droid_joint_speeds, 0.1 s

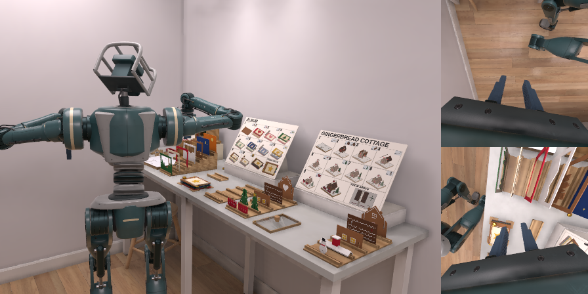R joints 110 83 -88 126 -75 107 1, 321 -347 231, 0 0 -100, 70 -72 1, 28. L joints 59 69 -48 137 -87 106 -22, 304 260 152, -1 -1 -100, -100 -6 1, 36. Torso joints 352. Base. Camera -1602 94 574, 93 -31 -20, -31 -95 3

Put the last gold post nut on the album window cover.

[0.00, 0.16, 0.03, 0.04, -0.01, 0.05, 0.01, 0.75, 0.01, -0.01, 0.00, 0.00, 0.00, 0.01, 0.01, 0.67, 0.000, 0.001, -0.003, 0.09]
